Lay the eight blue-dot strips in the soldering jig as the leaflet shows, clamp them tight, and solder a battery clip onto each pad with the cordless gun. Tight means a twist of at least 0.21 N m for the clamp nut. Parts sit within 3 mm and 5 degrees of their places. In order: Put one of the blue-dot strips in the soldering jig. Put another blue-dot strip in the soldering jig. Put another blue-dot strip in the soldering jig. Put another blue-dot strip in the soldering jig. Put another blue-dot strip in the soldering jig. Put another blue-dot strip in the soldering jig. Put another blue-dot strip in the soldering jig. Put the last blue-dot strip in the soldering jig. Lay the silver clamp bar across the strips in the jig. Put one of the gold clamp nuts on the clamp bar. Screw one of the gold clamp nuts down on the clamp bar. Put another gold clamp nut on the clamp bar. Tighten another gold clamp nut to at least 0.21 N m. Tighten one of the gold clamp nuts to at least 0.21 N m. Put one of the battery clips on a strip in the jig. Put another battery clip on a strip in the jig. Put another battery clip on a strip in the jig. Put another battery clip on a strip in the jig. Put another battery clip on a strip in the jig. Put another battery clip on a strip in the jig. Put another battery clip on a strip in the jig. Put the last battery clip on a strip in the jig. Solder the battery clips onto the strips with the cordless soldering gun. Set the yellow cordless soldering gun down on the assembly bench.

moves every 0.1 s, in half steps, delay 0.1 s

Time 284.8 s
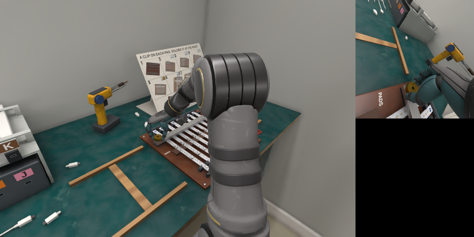C532 R484609385498600498403498522020t511522604i514556605m503554605e519528308

R500498500500518500500
R502498499500518500500
R502498499500516500500
R500500500500500500500
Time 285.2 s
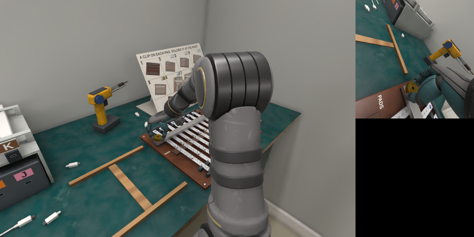C532 R485609385498600499405498531020t510522604i514556605m503554605e519527306

hold
hold
hold
hold
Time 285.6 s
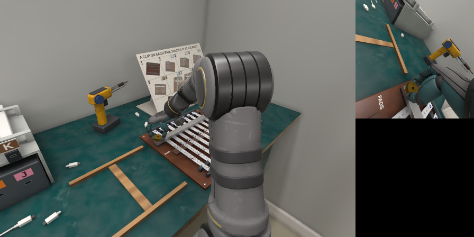C532 R484609385498600499404498529020t510522604i514556605m503554605e519528307

R500500500500504500500
R500498500500516500500
R500498500500528500500
R500498500500528500500
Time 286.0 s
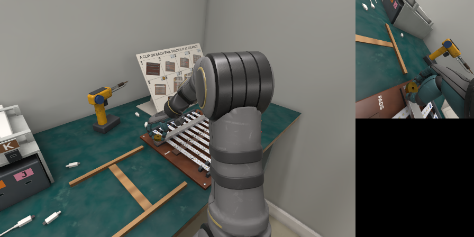C532 R485609385498600499406498534020t510522604i514555605m503554605e519527305

Rt512536482m500488495
hold
hold
hold
